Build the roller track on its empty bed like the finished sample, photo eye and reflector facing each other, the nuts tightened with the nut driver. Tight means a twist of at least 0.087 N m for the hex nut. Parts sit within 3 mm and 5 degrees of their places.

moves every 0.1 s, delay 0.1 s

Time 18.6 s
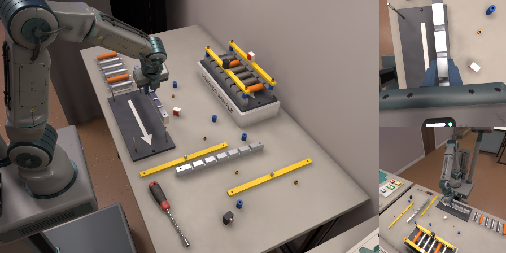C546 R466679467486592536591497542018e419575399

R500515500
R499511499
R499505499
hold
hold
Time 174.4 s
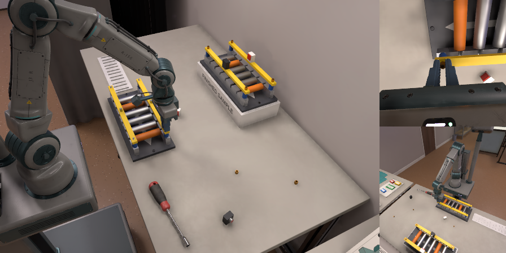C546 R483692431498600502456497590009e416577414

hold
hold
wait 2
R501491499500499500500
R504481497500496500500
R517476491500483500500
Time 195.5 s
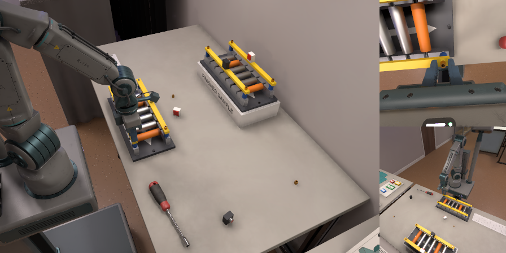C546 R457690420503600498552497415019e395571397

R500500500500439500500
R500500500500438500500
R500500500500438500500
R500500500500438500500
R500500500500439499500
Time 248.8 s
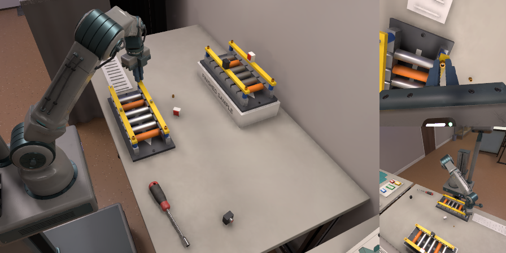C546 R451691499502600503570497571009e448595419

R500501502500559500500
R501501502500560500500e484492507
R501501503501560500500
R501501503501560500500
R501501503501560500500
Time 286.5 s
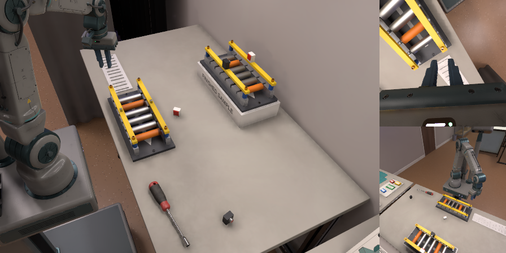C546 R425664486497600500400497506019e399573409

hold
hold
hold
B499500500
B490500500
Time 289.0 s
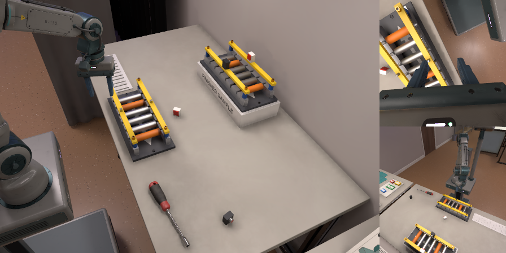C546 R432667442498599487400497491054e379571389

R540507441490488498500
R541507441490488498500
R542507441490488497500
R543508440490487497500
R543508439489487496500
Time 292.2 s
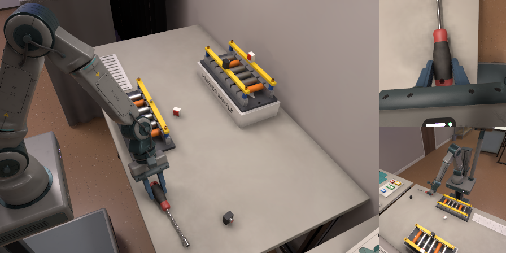C546 R480710376522588458414497449033e417584405

R500499500500500500490
R500499500500500500490
hold
hold
R500500500
hold
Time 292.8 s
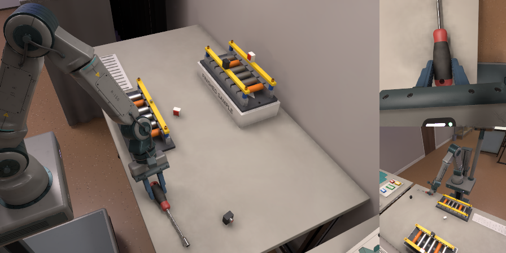C546 R480710376522588458414497449033e416584404

hold
R498487505502500501500
R495473511505501503500
R492457520513504507500
R489447528522506512500
R490439532530507516500
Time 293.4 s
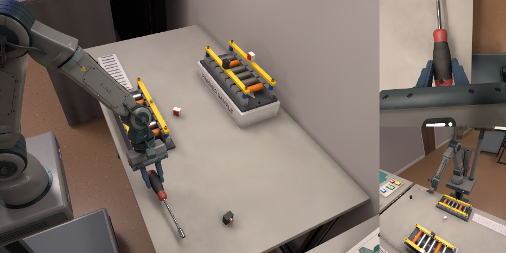C546 R478698382514594468412497452033e409579396

R491436530536507517500
R494438524540507518500
R496442517543508518500
R497450507545509517500
R497460498546509515500
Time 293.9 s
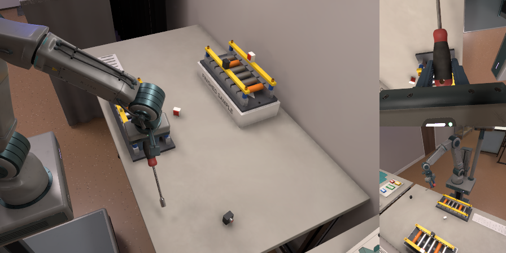C546 R473668395484593533407497462033e400575383

R494474489546509514500
R490488485546509512500
R485505489541508510500
R482517494534507508500
R486520499520504505500
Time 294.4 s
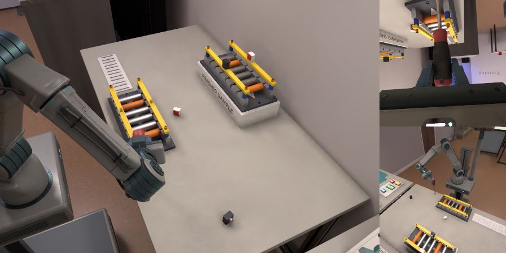C546 R468660391478540589403501476033e415581369

R493517501
R497509502
R499504501
hold
hold
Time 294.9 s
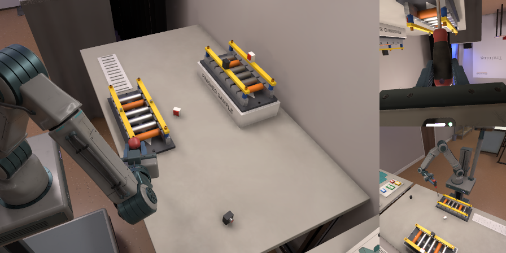C546 R465665391479528594402501478033e421586364

R500502501499500501507
R500502501498500500500
R500502500493500499500
R500502499486500498500
R500503499478500496507
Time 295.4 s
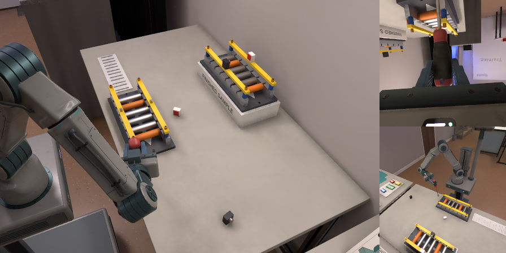C546 R465666391479533592403500478033e420585365

R500503500473500495500
R500503500471500495500
R500502499471500495507
R500502498471500495500
R500501498470500495500
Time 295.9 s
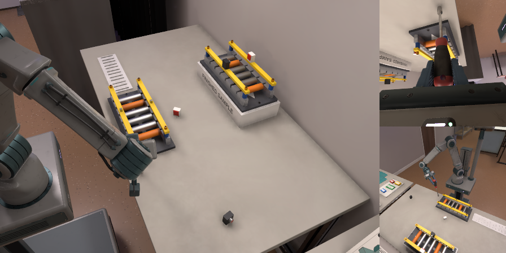C546 R465667390484573567402498478032e405577375

R500501498470500494500
R500501498472500494500
R501501498478500495500
R501501498483500497500
R501500499490500498500
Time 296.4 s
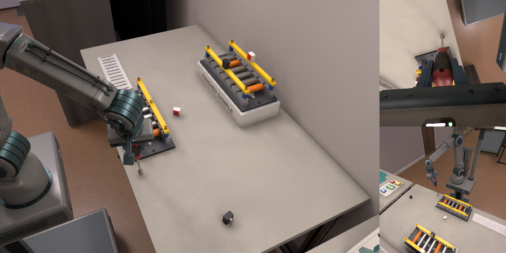C546 R465668389491596528402497479032e390572381

hold
hold
hold
hold
R500490500500498500490
R500479502499492499500
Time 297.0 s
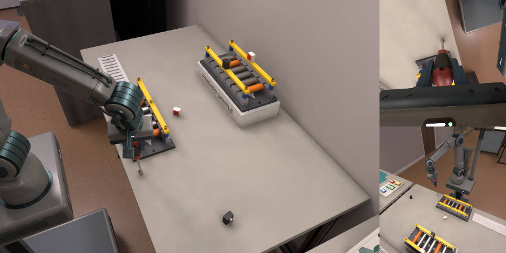C546 R465668389492597522402497479032e388572382

R499470509499474498500
R498470515499457497500
R499474518499446497500
R499479519500443496500
R500483519501442496500
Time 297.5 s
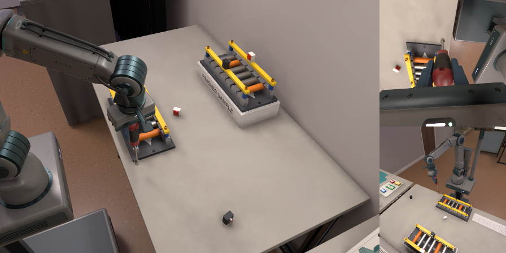C546 R465655394486598515426500432032e387572383

R500485519502442496500
R501486518503442496500
R500486519503442497500
R500488519504442498500
R500490520504442498500
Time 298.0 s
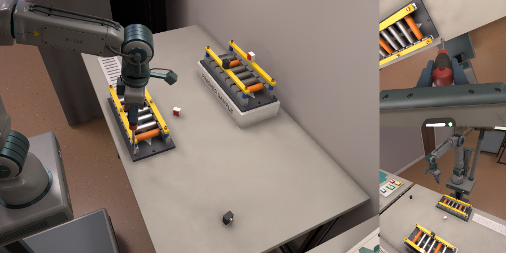C546 R465647404485599502520505402032e389572385

R501491520505442499500
R501490520504442500500
R502492521504442501500
R502493522504442502500
R501493522504442503500
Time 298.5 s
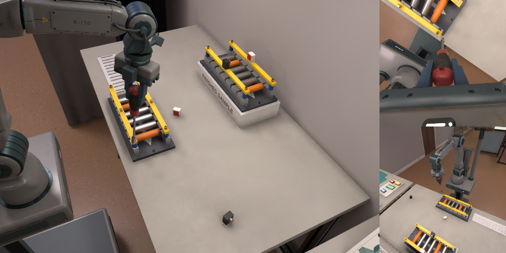C546 R464642414487599495594510467032e392573388

R502493521503442503500
R502495521503444503500
R501498522502448504500
R501504519501463503500
R502509513500479501500
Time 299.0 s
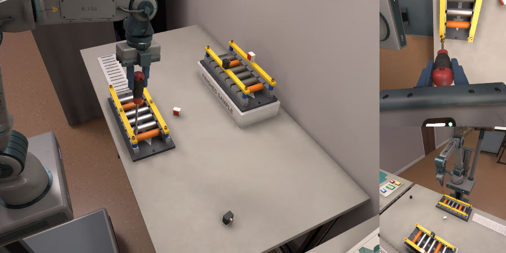C546 R465640425490599488578515561032e396574391

R501507506
R500503502500498500500
hold
hold
R497501497
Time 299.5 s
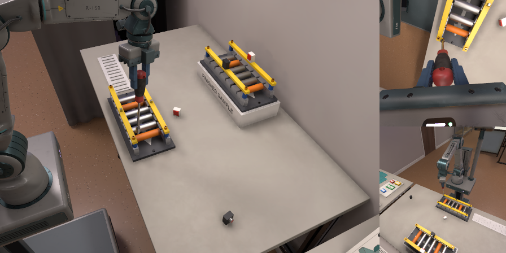C546 R465642428492599486565516574032e397574392

R493503495500500501500
R492504493
R493504493
R496504496
R498503498
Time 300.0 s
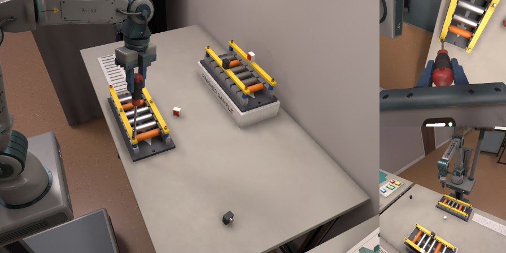C546 R462644426491599486565516574032e394574391

R498502498
R497502496
R496502494
R497502493
R495500495500500500500
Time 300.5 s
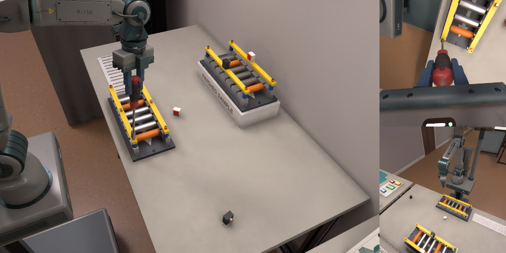C546 R461645425492599487565515575032e392573390

R491499496500500499500
R489499493502500497500
R489499489505500496500
R489500487507500495500
R490501488507500495500
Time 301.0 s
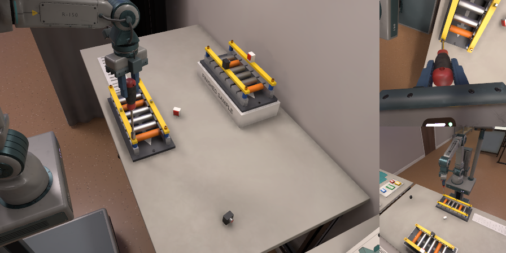C546 R458645422499600494566506575032e383571387

R494501493504500497500
hold
hold
R500500500499522501500
R499499499499544501500
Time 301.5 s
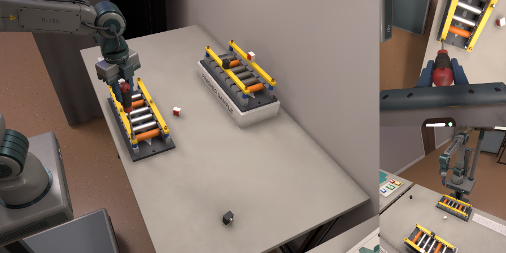C546 R456646419504600501566497575032e375571385

R499499499499556501500
R499499499499557501500
R498499499499557501500
R498499499499557501500
R499499499499557501500
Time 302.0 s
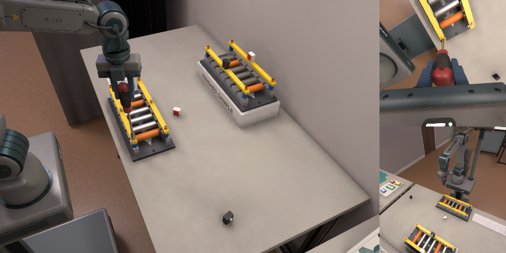C546 R456645419503600498600497496032e377571386

R499499499499557501500
R499499499499557502500
R498500499499558501500
R498500500499558501500
R498500500499557502500
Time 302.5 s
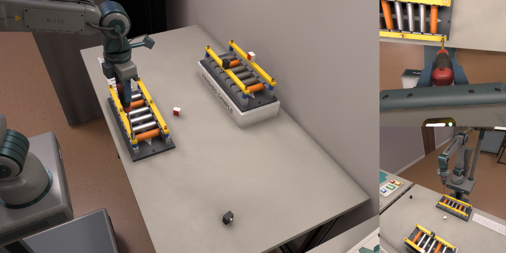C546 R456645419500600497550497413032e377571386

R499499500500557502500
R499499500500557502500
R499500500500557501500
R500500500500557501500
R500500500500557502500
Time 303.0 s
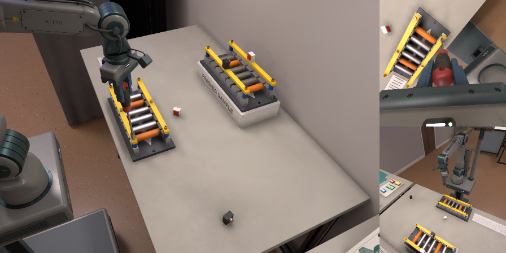C546 R457645419497600499453498412032e377571385

R500500500500557502500
R499500501499557501500
R499500501499557501500
R499500500500557501500
R500500499500556501500
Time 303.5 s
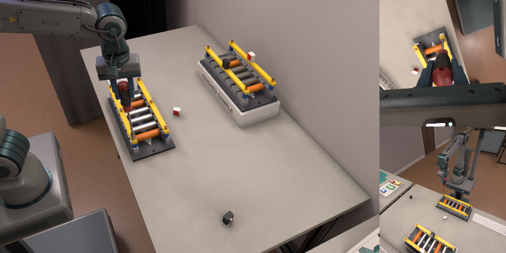C546 R457645419498600502400498492032e375571385

R500500499500549501500
R500500499500542501500
R499500499500537501500
R499500500500534501500
R499500500499524501500
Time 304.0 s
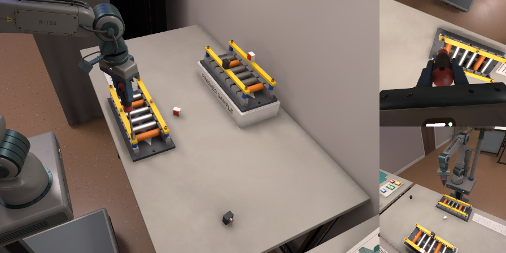C546 R456645418500600505427497568032e374571386

R500500500500513501500
R500500499500507501500
R500500500500506501500
R500500500500506501500e500500505
R499500500500506501500
